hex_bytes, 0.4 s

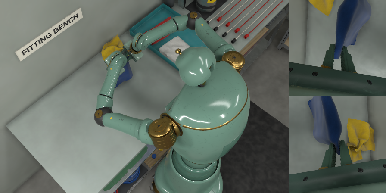R -92 1407 1051, -39 90 17, -67 -41 63, 12. L -172 1404 967, -22 91 35, 66 40 -63, 16. Base. Camera 2330, 1 87 49, 100 -1 0

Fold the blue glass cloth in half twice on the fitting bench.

8057FC7E18147FA80CE9D8068037DD7E4809802E09800800800
